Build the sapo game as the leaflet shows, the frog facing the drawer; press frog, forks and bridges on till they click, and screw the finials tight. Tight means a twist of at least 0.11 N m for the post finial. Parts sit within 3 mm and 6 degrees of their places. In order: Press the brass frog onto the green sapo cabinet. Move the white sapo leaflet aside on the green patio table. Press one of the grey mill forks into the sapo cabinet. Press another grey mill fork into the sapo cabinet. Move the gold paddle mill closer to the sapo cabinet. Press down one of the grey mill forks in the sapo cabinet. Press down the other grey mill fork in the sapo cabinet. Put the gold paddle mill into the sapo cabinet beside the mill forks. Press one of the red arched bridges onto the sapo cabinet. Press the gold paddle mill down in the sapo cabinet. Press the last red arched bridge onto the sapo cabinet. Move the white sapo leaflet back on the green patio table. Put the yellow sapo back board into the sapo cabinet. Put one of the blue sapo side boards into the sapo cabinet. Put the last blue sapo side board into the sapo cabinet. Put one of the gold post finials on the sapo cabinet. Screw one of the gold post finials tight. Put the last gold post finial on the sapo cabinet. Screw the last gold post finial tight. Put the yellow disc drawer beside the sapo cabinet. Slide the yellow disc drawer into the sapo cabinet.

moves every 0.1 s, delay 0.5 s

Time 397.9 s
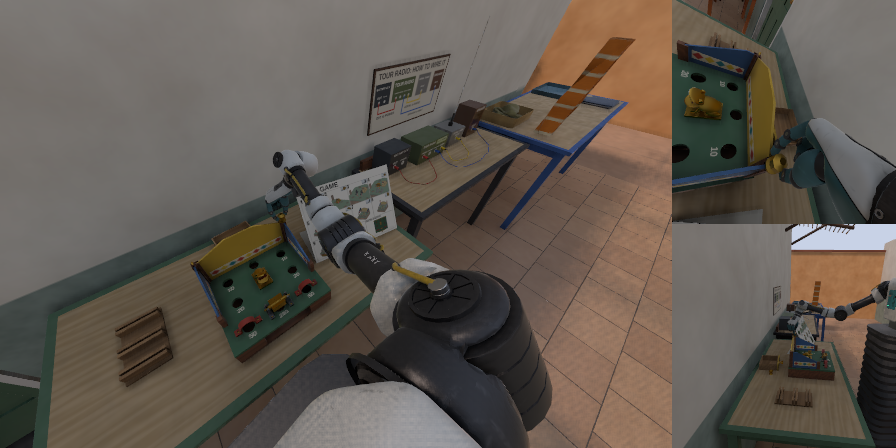C546 R449638397501600500400501493003t503534625i530560626m507545569r490542562l478541556e503594328 E454546

Rt510511496i495488496
Rt508512497
Rt504499500i498500500
Rt502496500i499503500
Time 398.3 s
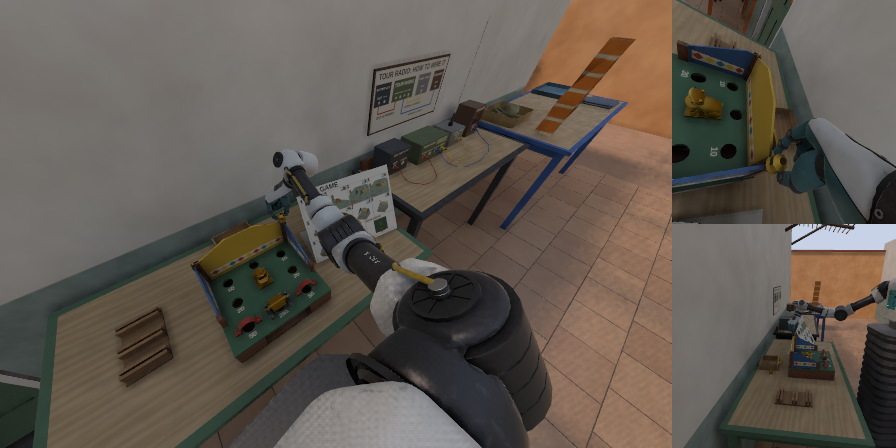C546 R449638397501600500400501493010t508530625i523564626m507545569r490542562l478541556e504594328 E454546

Rt501496500i500504500
Rt495497500i504502500
Rt488501500i511499500
Rt483505500i515495500
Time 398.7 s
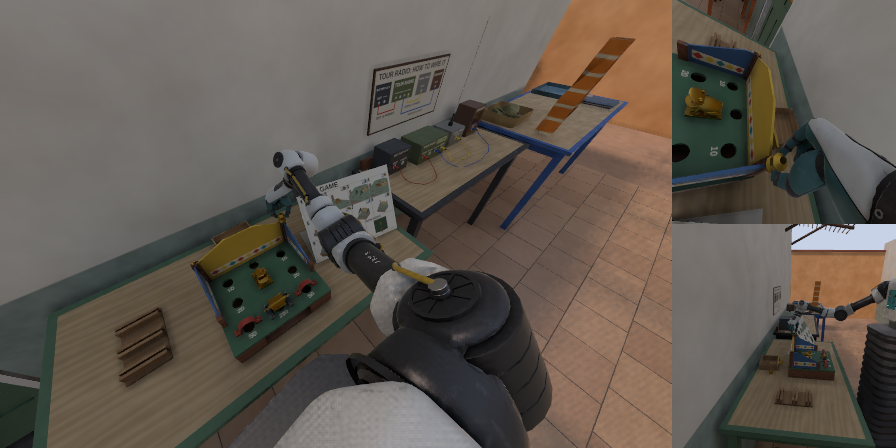C546 R449638397501600500400501493013t517527625i515565626m507545569r490542562l478541556e504594328 E454546

Rt486508500i514493500
Rt494509499i506492499
Rt503511499i498490498
Rt509512499i493488497
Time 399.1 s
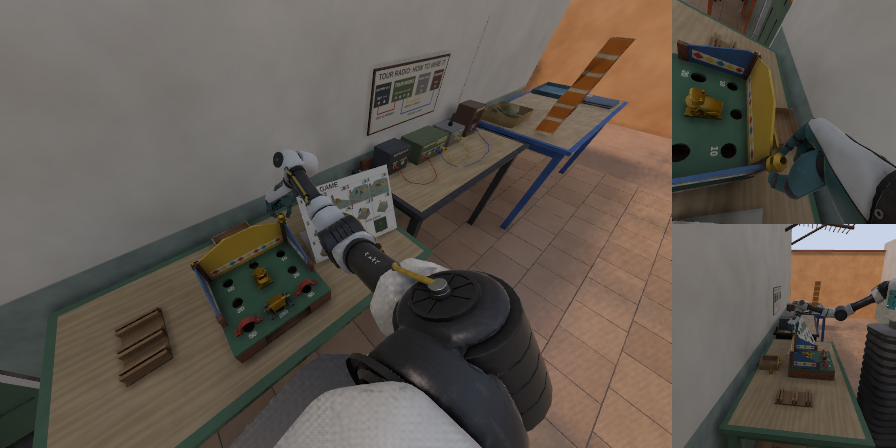C546 R449638397501600500400501493019t515523625i517568626m507545569r490542562l478541556e504594328 E454546

Rt510507500
Ri494491497
Rt510506499i494492497
Rt511506498i493492496
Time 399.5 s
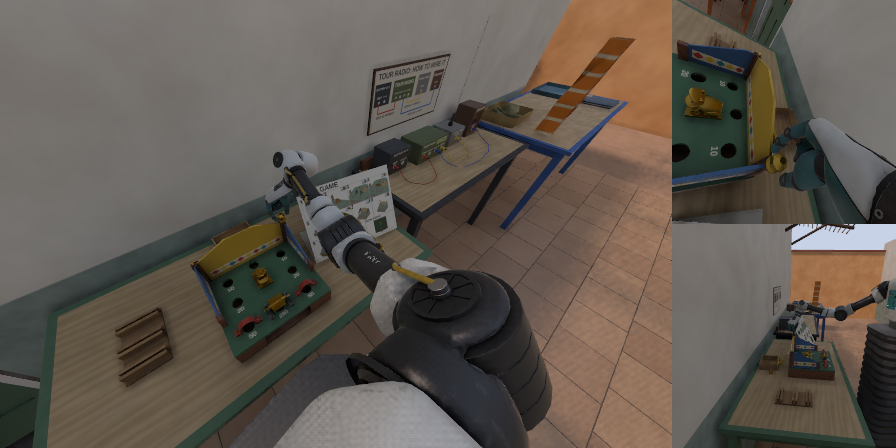C546 R449638397501600500400501493006t500532625i532561625m507545569r490542562l478541556e503594328 E454546

Rt511506498i492491496
Rt512507497i492491496
Rt512509497i492490496
Rt511510497i494489496
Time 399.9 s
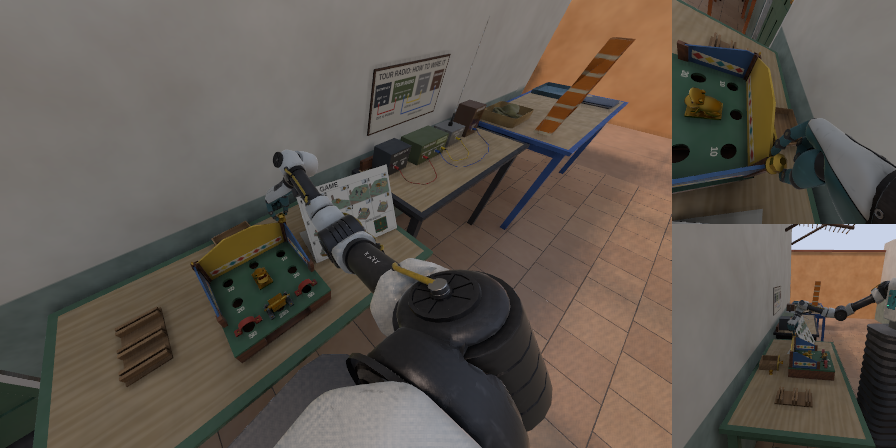C546 R449638397501600500400501493004t503534625i530560626m507545569r490542562l478541556e503594328 E454546

Rt509512497i496488497
Rt504500500i497500500
Rt503497500i499502500
Rt502495500i499504500
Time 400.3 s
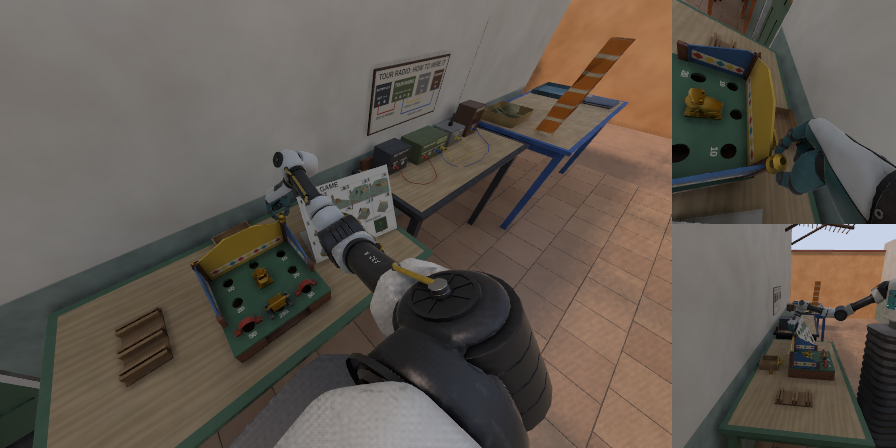C546 R449638397501600500400501493011t509529625i522564626m507545569r490542562l478541556e504594328 E454546

Rt499496500i502503500
Rt491499500i508501500
Rt485504500i514496500
Rt484508500i515493500
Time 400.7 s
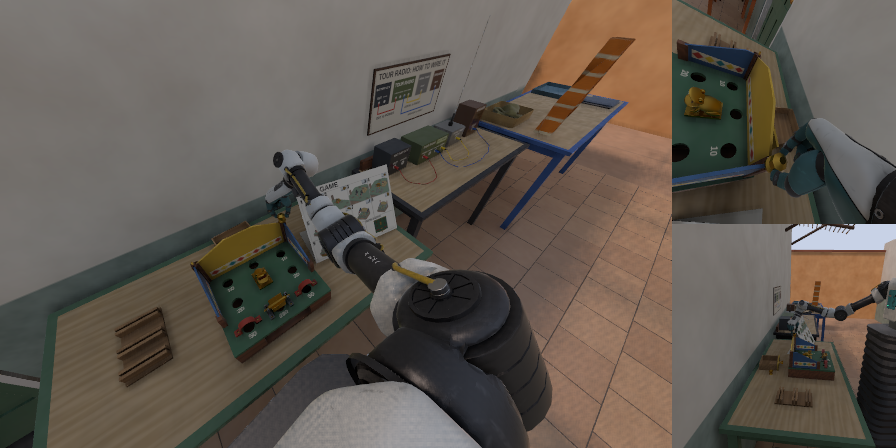C546 R449638397501600500400501493014t516527625i515566626m507545569r490542562l478541556e504594328 E454546

Rt490509499i509492499
Rt499510499i501491498
Rt507511499i495489497
Rt509511499i493488497
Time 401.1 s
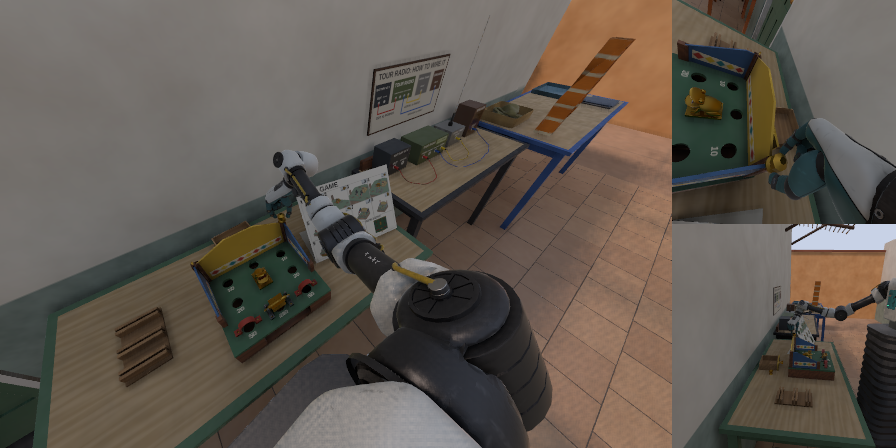C546 R449638397501600500400501493019t512523625i520569626m507545569r490542562l478541556e503594328 E454546

Rt510506500i494491498
Ri494491497
Rt510505499i493492497
Rt511506498i492492496
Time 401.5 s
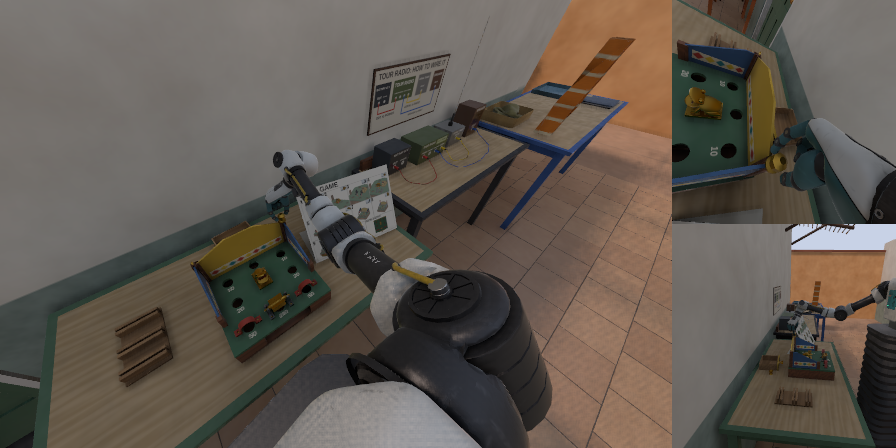C546 R449638397501600500400501493004t501534624i532560625m507545569r490542562l478541556e503594328 E454546

Rt512507497i492491496
Rt512508497i493490496
Rt512510497i494489496
Ri495489496
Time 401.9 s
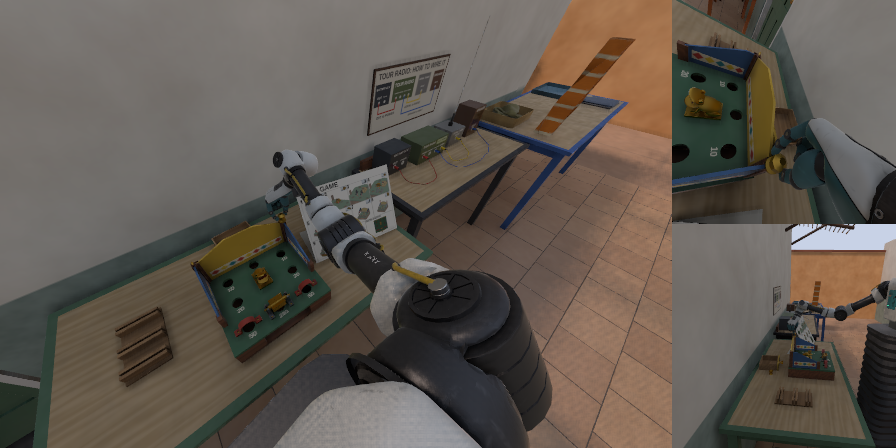C546 R449638397501600500400501493004t504533625i529560626m507545569r490542562l478541556e504594328 E454546

Rt509512497i497488497
Rt504499500i498501500
Rt503495500i499504500
Rt500495500
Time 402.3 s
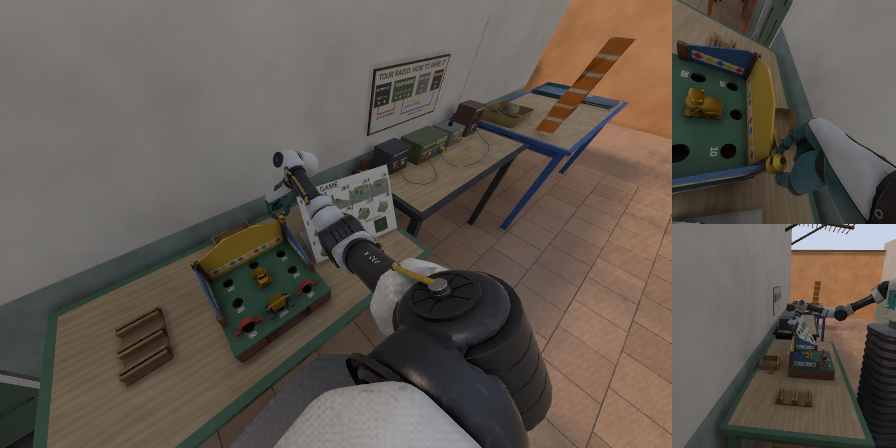C546 R449638397501600500400501493011t510528625i521564626m507545569r490542562l478541556e504594328 E454546

Rt494497500i505502500
Rt487502500i512498500
Rt484506500i516494500
Rt487509499i512492499
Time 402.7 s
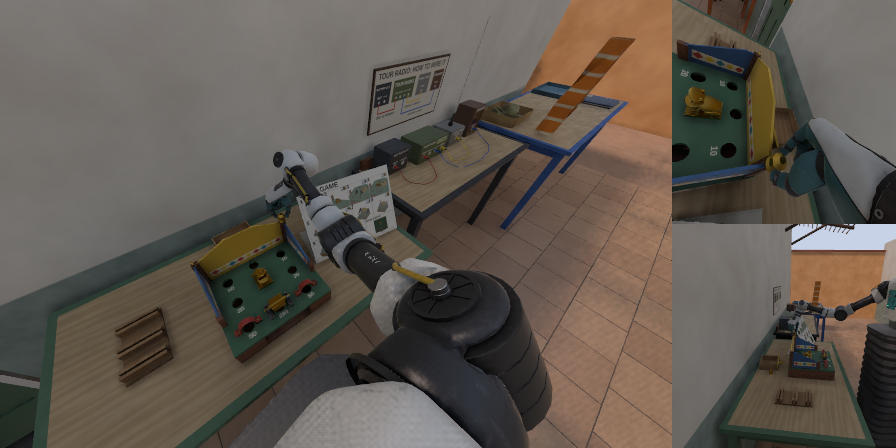C546 R449638397501600500400501493014t517527625i515566626m507545569r490542562l478541556e504594328 E454546

Rt495509499i504491499
R500498498t504511499i497490498
Rt509511499i493488497
Rt510507500i494490498
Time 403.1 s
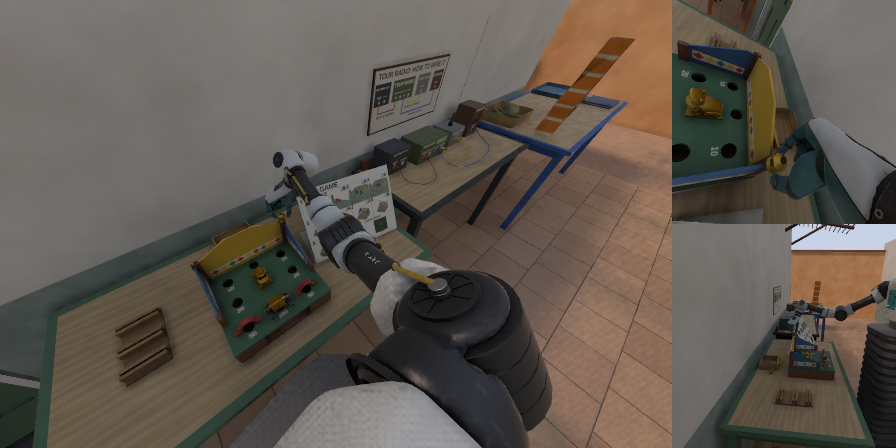C546 R449638397501600500400501493019t511523625i521569626m507545569r490542562l478541556e503594328 E454546

Rt510506500i494491498
Rt510505499i493492497
Rt511506498i493492496
Rt511507498i492491496
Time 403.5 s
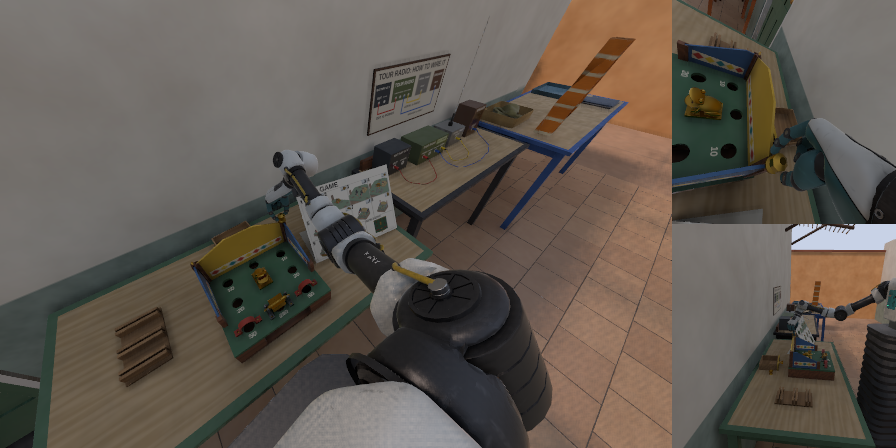C546 R449638397501600500400501493003t501534624i531559625m507545569r490542562l478541556e503594328 E454546

Rt512508497i493491496
Rt512509497i493490496
Rt511511497i494489496
Rt509512497
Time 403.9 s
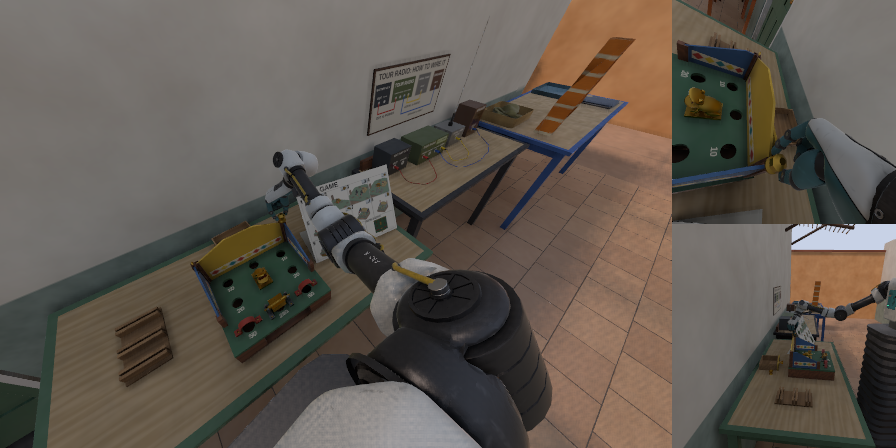C546 R449638397500600500400501493006t504532625i528561626m507545569r490542562l478541556e503594328 E454546

Rt504499500i497500500
Rt503497500i499503500
Rt502495500i499504500
Rt498497500i503503500
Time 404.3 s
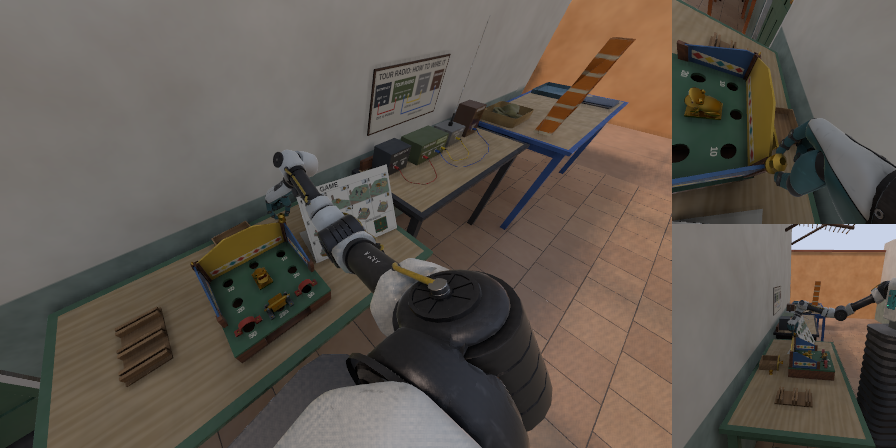C546 R449638397501600500400501493012t512528625i519565626m507545569r490542562l478541556e504594328 E454546

Rt490500500i510500500
Rt484504500i515495500
Rt484508500i514492500
Rt491509499i507492499
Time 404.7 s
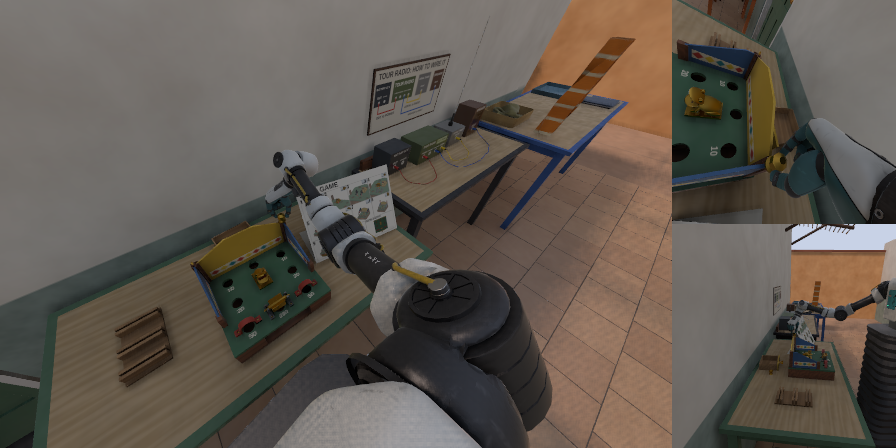C546 R449638397501600500400501493016t517525625i515567626m507545569r490542562l478541556e504594328 E454546

Rt501510499i499491498
Rt508511499i494489497
Rt509510499i493488497
Rt509506500i494491498
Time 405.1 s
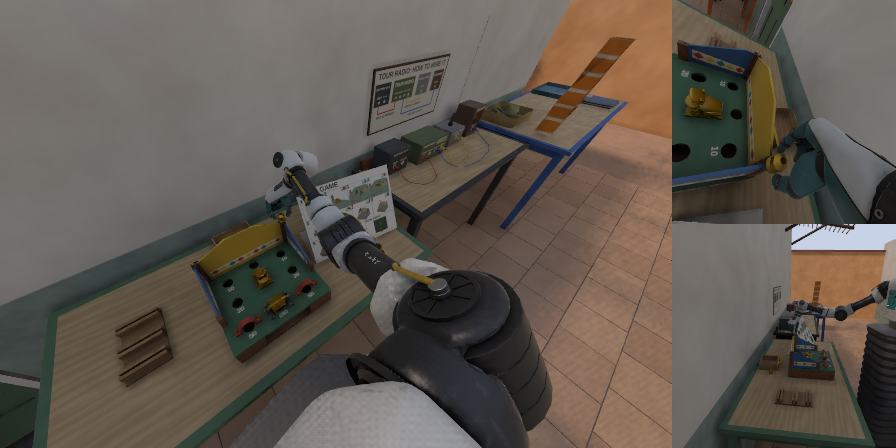C546 R449638397501600500400501493015t505525625i528566626m507545569r490542562l478541556e503594328 E454546

Rt510505499i494492497
R501499499t510505499i493492497
Rt511505498i493492496
Rt511507498i492491496
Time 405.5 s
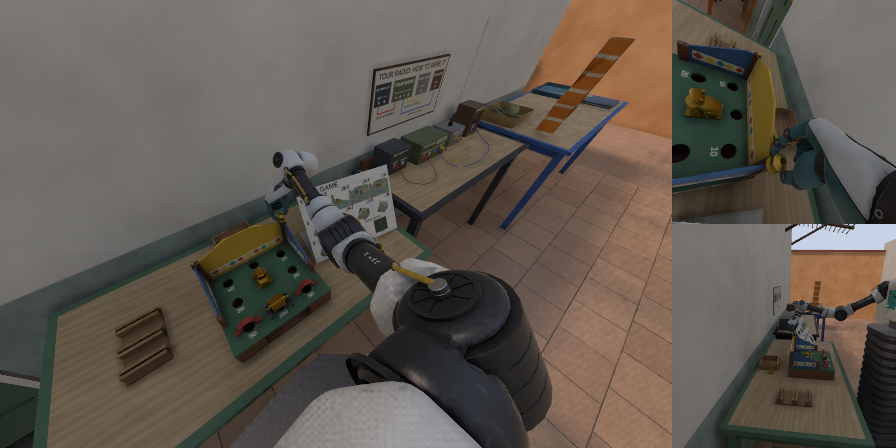C546 R449638397501600500400501493002t502535624i531559625m507545569r490542562l478541556e504594328 E454546

Rt512508497i493490496
Rt512510497i494489496
Rt510511497i495488497
Rt508512497
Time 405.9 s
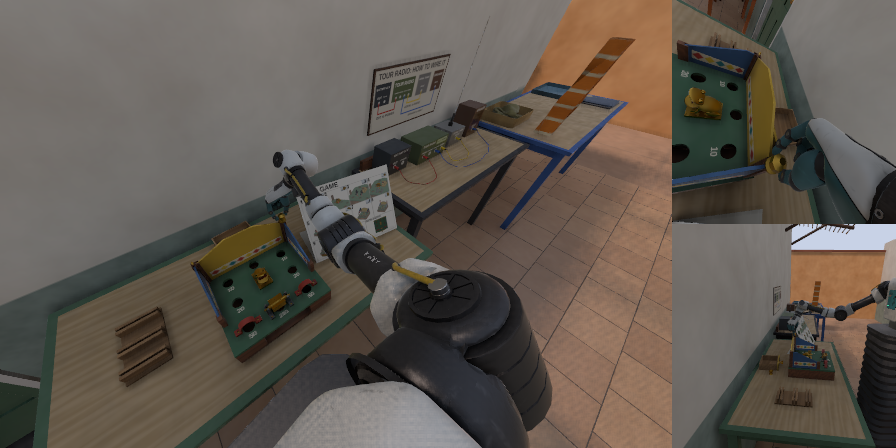C546 R449638397501600500400501493006t505532625i527562626m507545569r490542562l478541556e503594328 E454546

Rt503498500i498501500
Rt502495500i500504500
Rt499495499i501504499
Rt493498500i507501500
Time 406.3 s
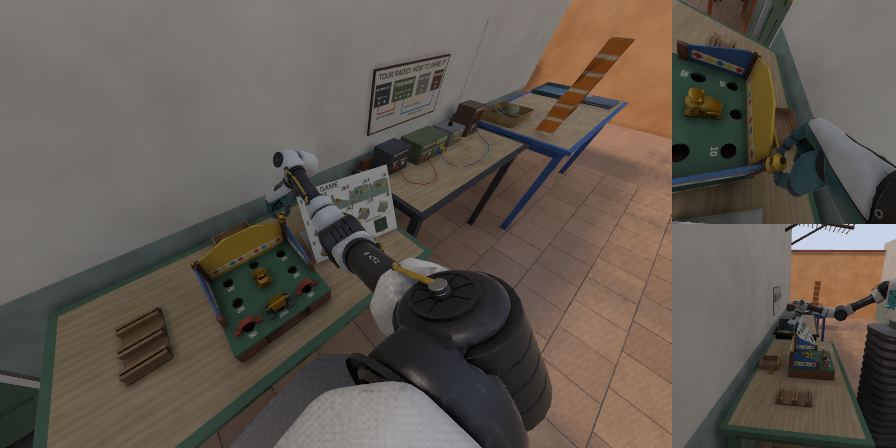C546 R449638397501600500400501493012t514528625i518565626m507545569r490542562l478541556e504594328 E454546

Rt486502500i513497500
Rt484507500i516493500
Rt489508500i511492499
Rt497509500i502492499
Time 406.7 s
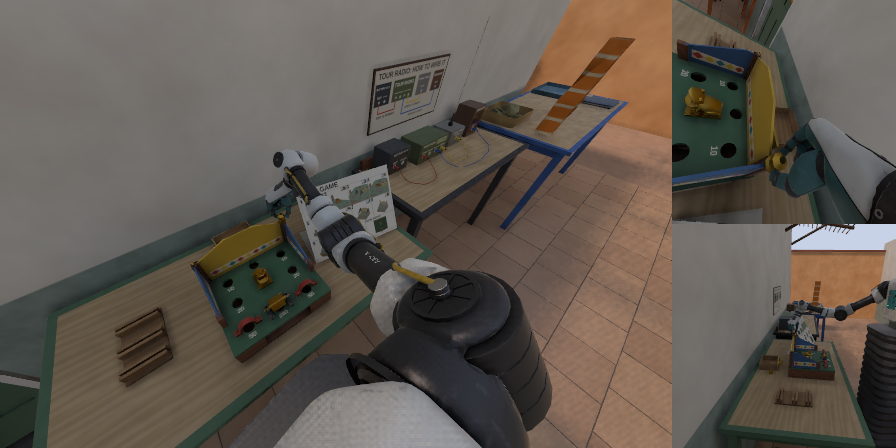C546 R449639397501600500400501493017t518525625i515568626m507545569r490542562l478541556e503594328 E454546

Rt505511499i495490498
Rt509512499i493488497
Rt510507499i494490497
Ri494491497
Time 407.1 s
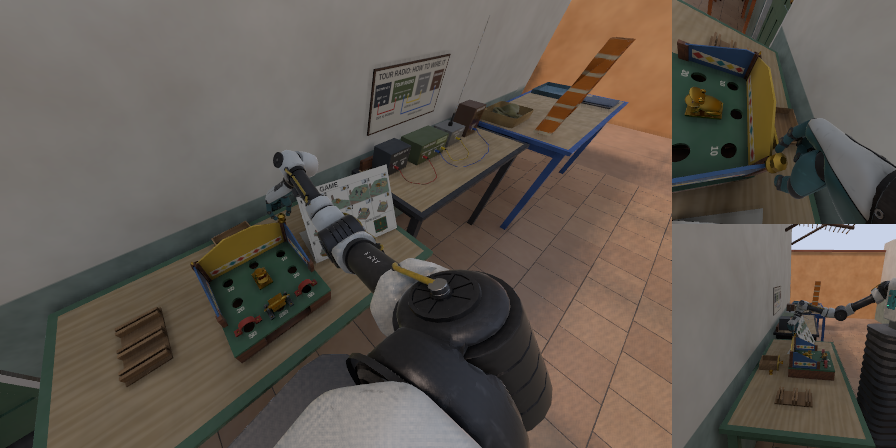C546 R449639397501600500400501493013t502527625i531564626m507545569r490542562l478541556e503594328 E454546

Rt510505499i493491497
Rt510506498i492491496
Rt511507498i492491496
Rt512508497i492491496
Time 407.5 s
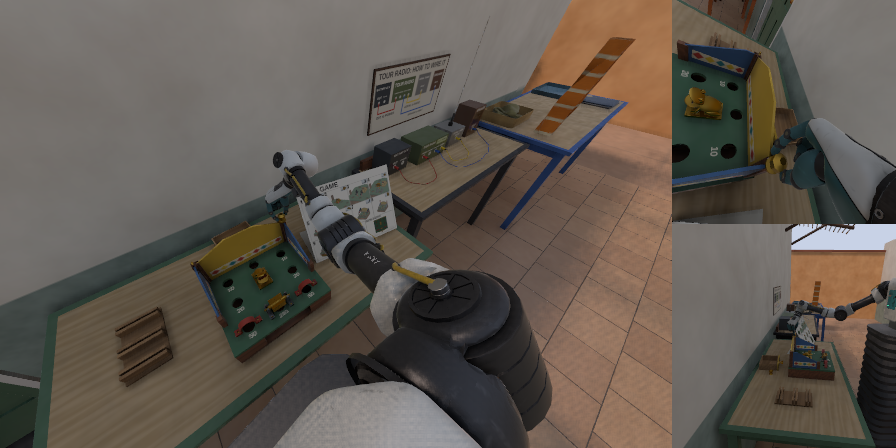C546 R449639397501600500400501493003t502534625i531559626m507545569r490542562l478541556e503594328 E454546

Rt511510497i493490496
Rt510511497
Rt508512497i497488497
Rt504499500i498500500
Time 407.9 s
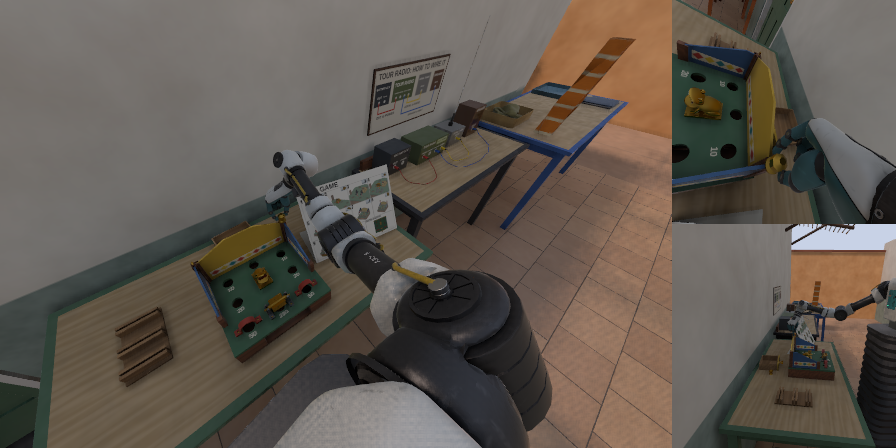C546 R449639397501600500400501493008t506531625i526562626m507545569r490542562l478541556e504594328 E454546

Rt503496500i498503500
Rt502495500i499504500
Rt496497500i504502500
Rt488500500i511499500
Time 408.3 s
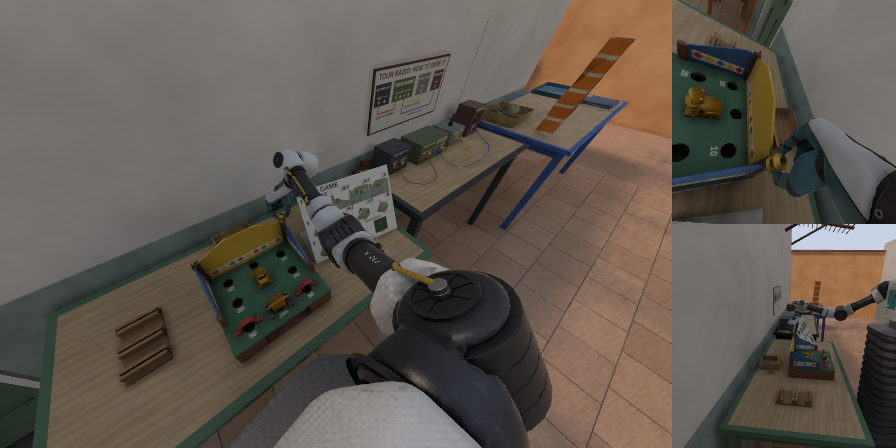C546 R449639397501600500400501493012t515528625i517565626m507545569r490542562l478541556e504594328 E454546

Rt484505500i516495500
Rt486508499i514493499
Rt494509499i506492499
Rt503511499i498490498
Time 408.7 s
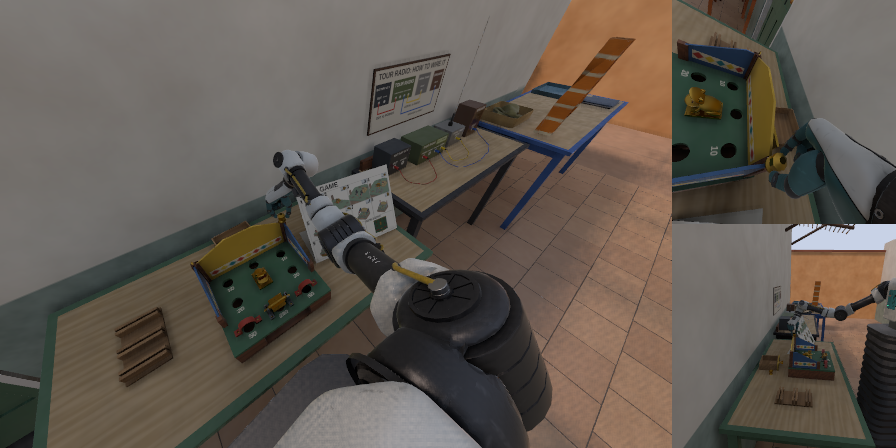C546 R449638397501600501400501493018t517524625i515568626m507545569r490542562l478541556e504594328 E454546

Rt508512499i493488497
Rt510507500
Ri493491498
Rt509506499i493491497
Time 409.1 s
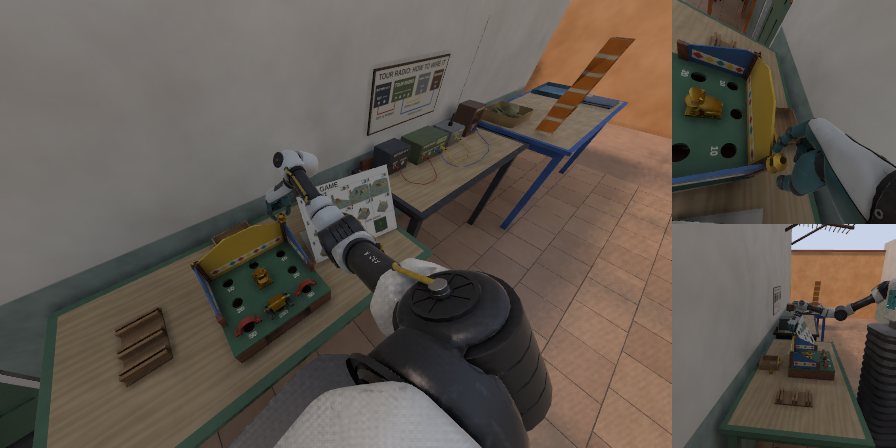C546 R449639397501600500400501493010t500529625i532563626m507545569r490542562l478541556e503594328 E454546

Rt510505499i492491497
Rt512506498i492491496
Rt513506498i492491496
Rt514507498i493491496
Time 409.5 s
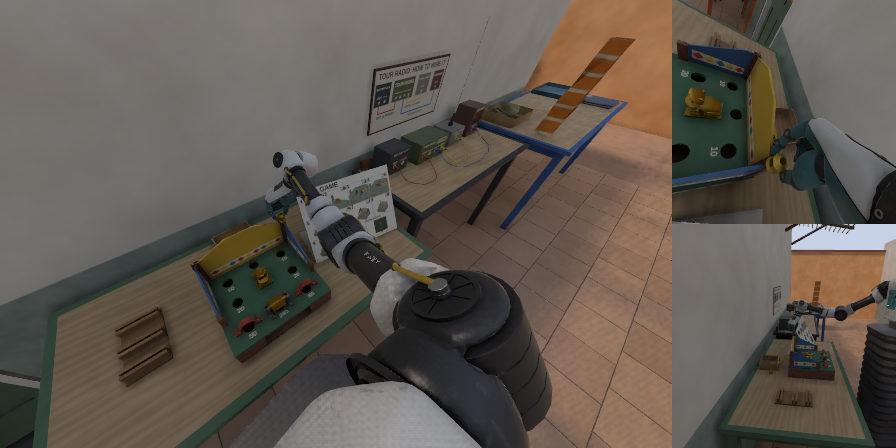C546 R449638397501600500400501493003t503534624i531559625m507545569r490542562l478541556e503594328 E454546

Rt515508498i494490496
R501498498500500500500t514509498
Rt510508498i498489497
R501497495t509502499i499495498
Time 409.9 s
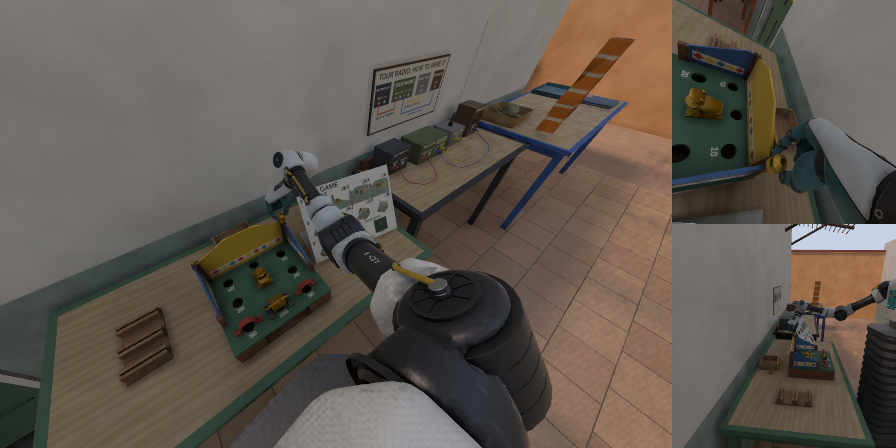C546 R449639397501600500400501493007t504532624i524562626m507545569r490542562l478541556e503594328 E454546

Rt509495501i499503500
Rt509492501i499506500
hold
Ri500502500
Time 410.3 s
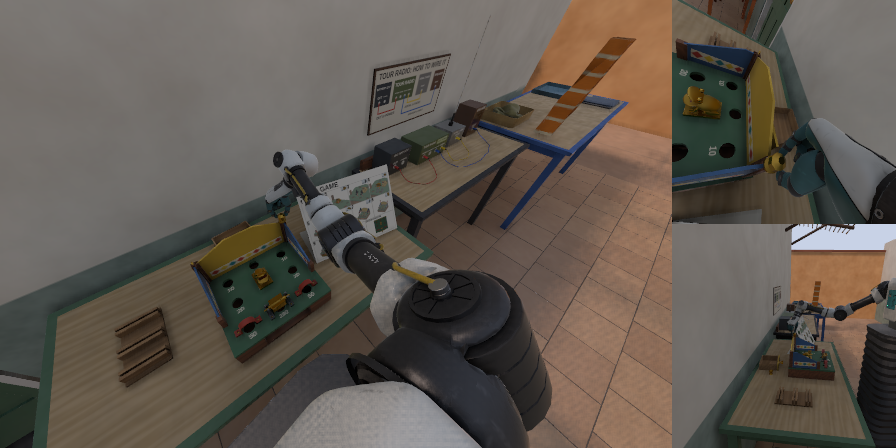C546 R449639397500600501400500493008t509531624i517563625m507545569r490542562l478541556e504593328 E454546

Rt499499500i501501500
hold
Rt499500500i499500500
Rt499501500i500501500m500499504r500500502l500499501
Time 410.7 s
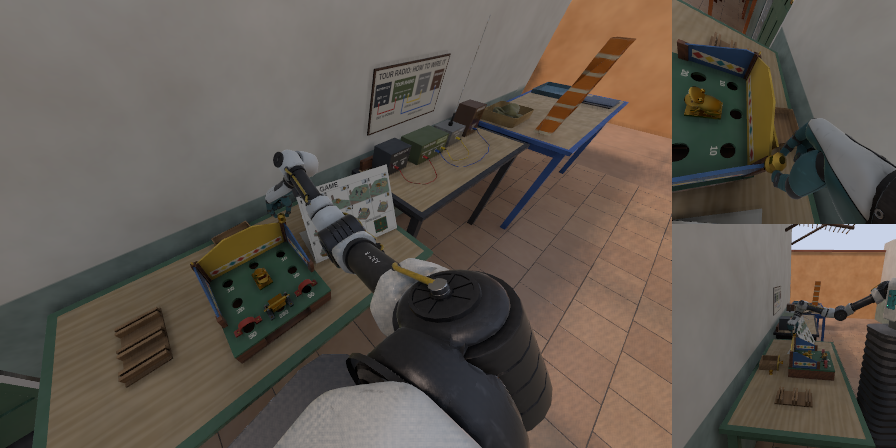C546 R449638397500600500400500493017t517525624i515568625m507545569r490542562l478541556e504594328 E454546

Rt498501500l501498503
Rm500499504r500500502
R501499497t499500500l501499502
R501500496r500499501l500500501
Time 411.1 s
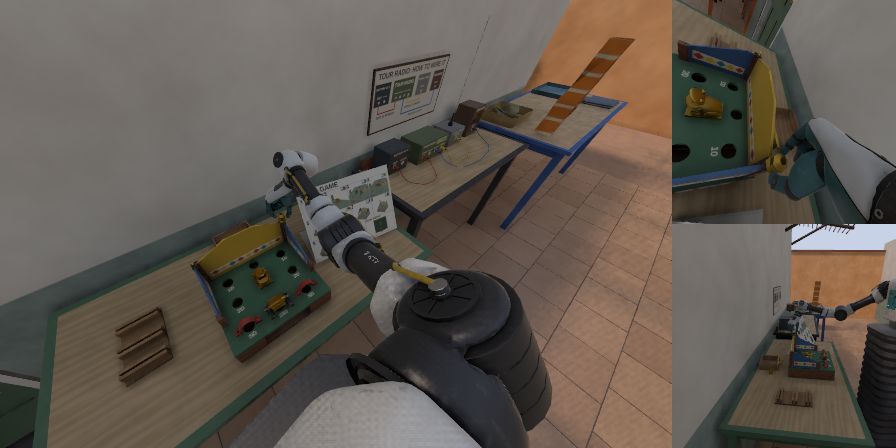C546 R449639397500600500400500493020t517523624i516569625m507545569r490542562l478541556e503593328 E454546

Ri499500500r500499501l500500501
R501498497
Rr500499501
hold
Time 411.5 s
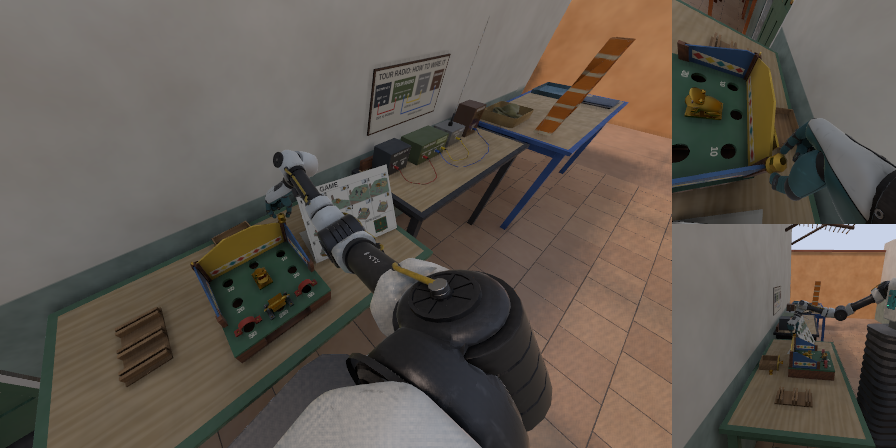C546 R449638397500600500400500493019t515524624i516570625m507544574r490542564l479539559e503594328 E454546

hold
R500498499t500505500i500495500
hold
Rt500505500i500495500
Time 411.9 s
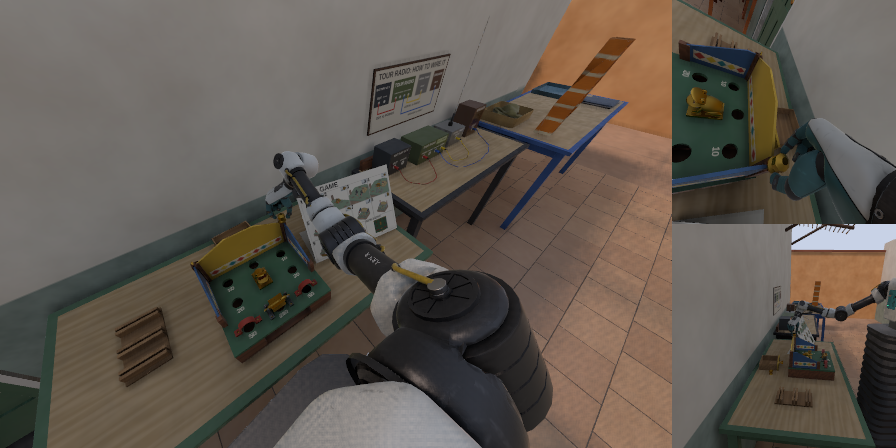C546 R449639396500600500400500493019t515524624i515570625m507544574r490541565l479539560e504595328 E454546

Rt500501500i500498500
Rt501509498i502490498m500500499r500500499l500500499
Rt502517495i503483495m500500497r500500497l501500497
R500498498500501501500t502522493i503479493
R500498498500503501500m500500497r500500497l501501497
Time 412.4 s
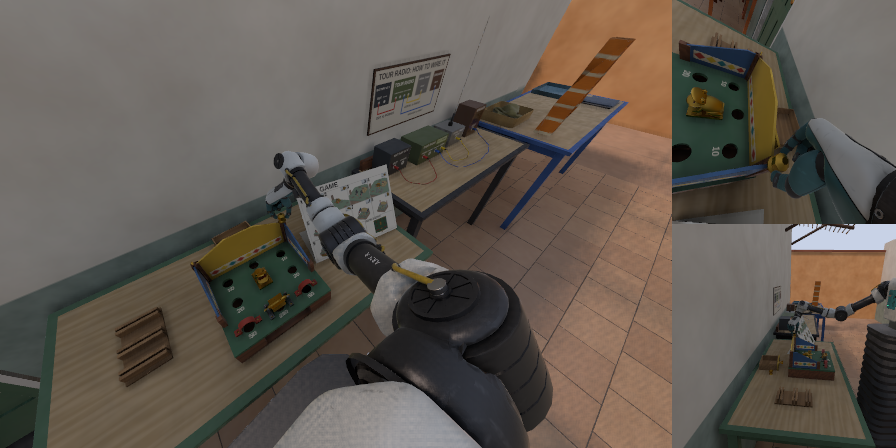C546 R449639396500600500400500493013t515527625i515567626m507544574r490540566l479539560e504594328 E454546

R501497498500505500500t502522493i503479493m500500497r500500497l501500497
R501497498500506500500m500500497l500500498
R500497498500507500500m500500497r500500497l500500498
R501497498500507500500
R501497498500507500500t505521493m500500497r500501497l500501498
R501497499500506500500
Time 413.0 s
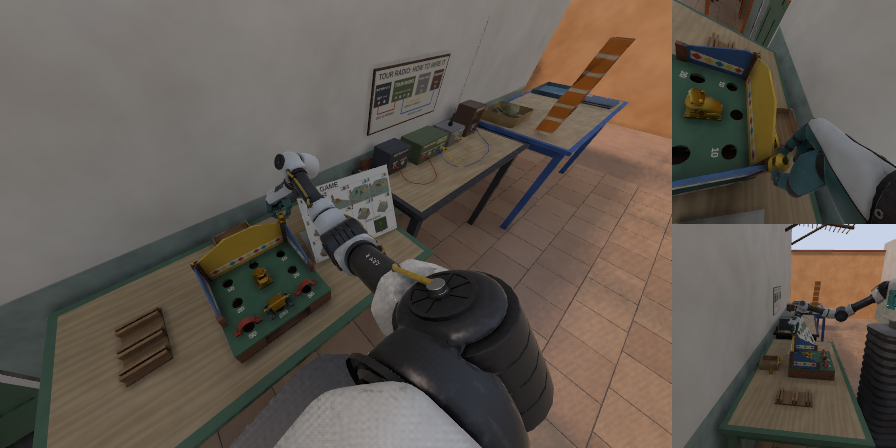C546 R449639396500600500400500496011t514529624i515566625m507544570r490540562l479540556e505596327 E454546

R500497499501506500500m500500497r500501498l500501498
R500497498501507500500
R500497498500506500500
R500497498500505500500t508521493m500501499r500501499l500501499
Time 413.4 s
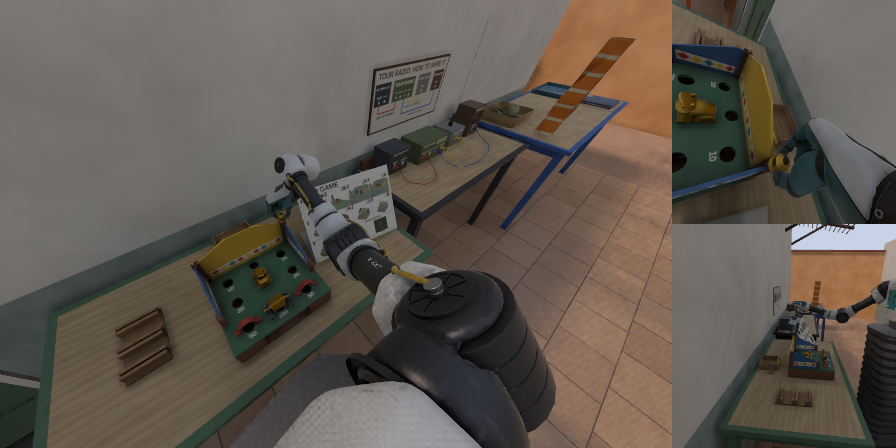C546 R450639396500600500400500506011t512529624i515566625m507544567r490540559l479540553e507599325 E454546

hold
R500497498500503500500
Rt509521493r499502499
R500497499501502500500
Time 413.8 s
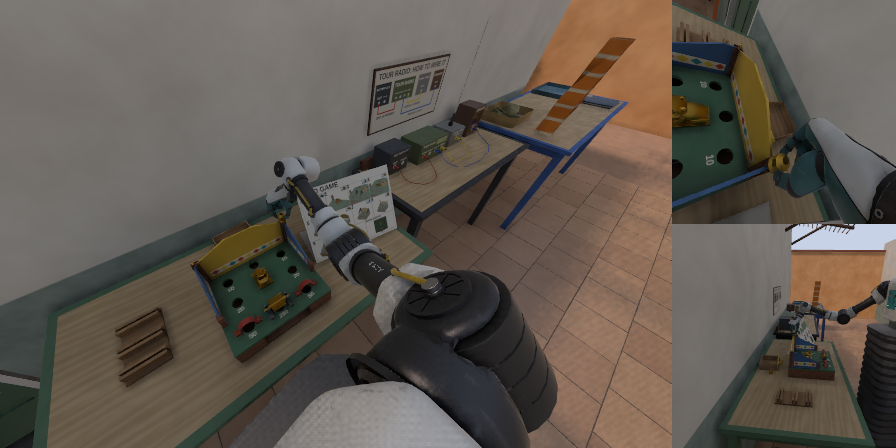C546 R449639396500600500401500514011t512529624i516566625m507544564r490541557l478541552e508601324 E454546

R500497499501503500500
hold
R500497498500503500500
Rt510522493
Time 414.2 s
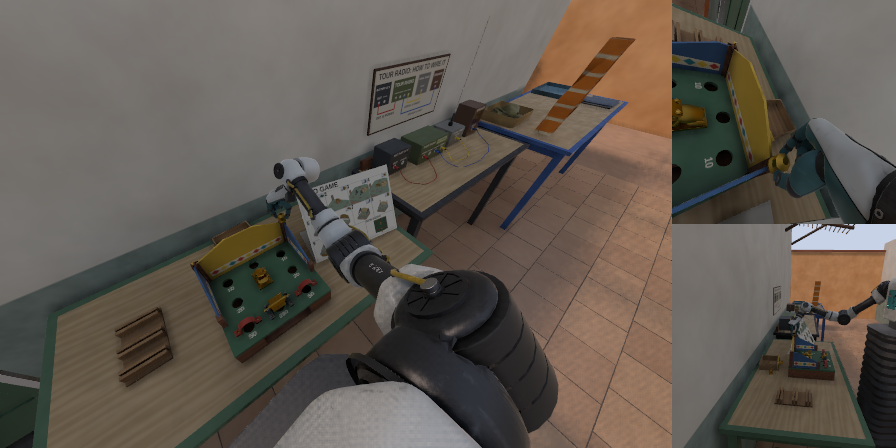C546 R449639396500600500402500518011t512529624i516566626m507545563r490542556l478542551e508602323 E454546

R500498498500500500500
hold
hold
hold
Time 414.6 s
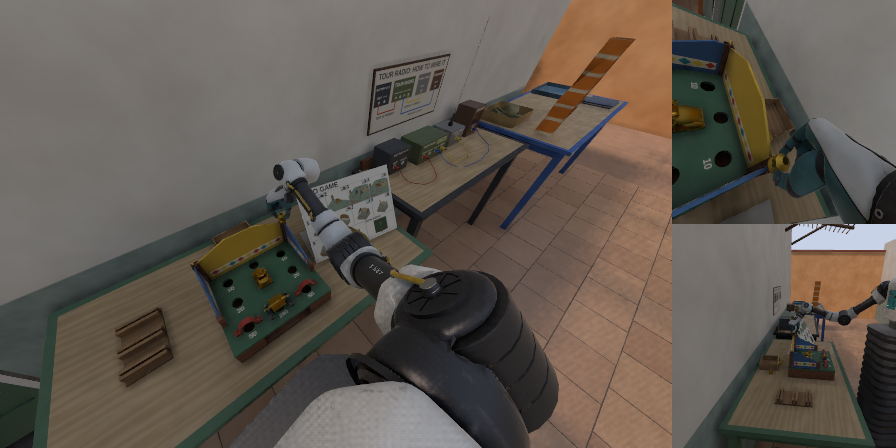C546 R449639396499600500402499521012t512529624i516566625m507545563r490543556l478542551e509603323 E454546

hold
hold
Rt511522493
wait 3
R500497498t509520494i502482494
R500496498t504509498i500492498
R500495498t500499500i500501500
R500493499t500497500i501503500
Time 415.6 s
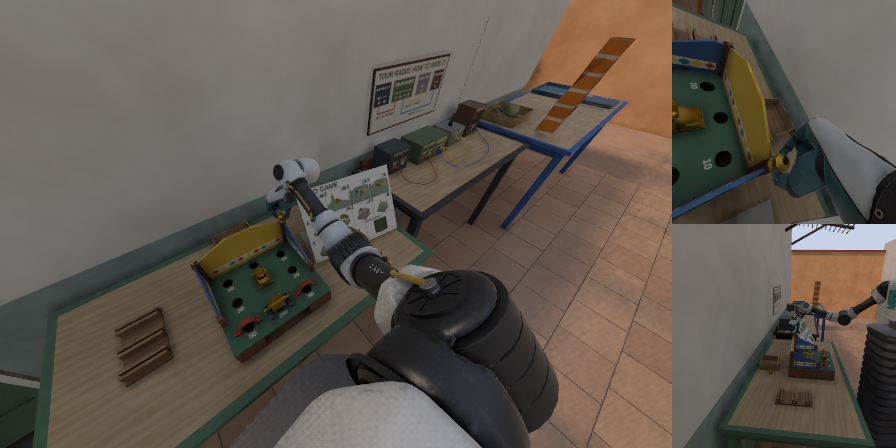C546 R449639396499600500402499520012t514529624i516566625m507545563r490543556l478542551e508602323 E454546

R500483499t500496500i501504500
R501473499500501500500t500488500i500511500m500499504r500499502l500499501
R505468504500506500500t500490500i499509500m500498507r500498506l501498505
R509469509500512499500t501493500m500498507r500499504l500499504
R512472513499516499500t501499500m499500506r500497504l501498504
R512474515499518499500t501500500m499501504r500498504l501498503
